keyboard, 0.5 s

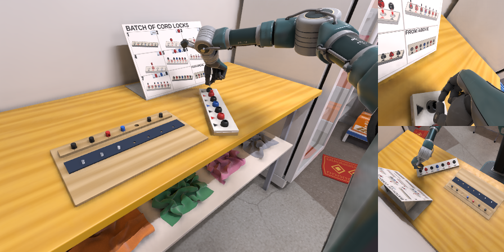R 108 319 839, 0 100 0, 55 0 84, 0, tips 17 36 107, 19 52 108, 6 43 71, -10 40 62, -22 39 56. Base. Camera 367, 2 53 84, 100 -4 0

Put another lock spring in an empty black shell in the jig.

> a2 f15 s2
